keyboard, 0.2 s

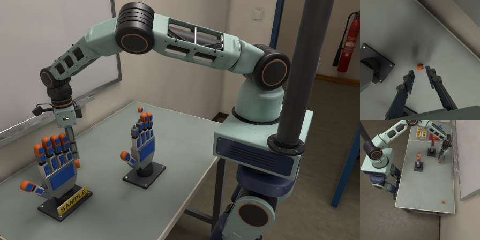R -374 572 806, 2 100 0, -43 1 90, 38. Base. Camera 644, 0 48 88, 100 -1 0

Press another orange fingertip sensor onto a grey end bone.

> a2 f11
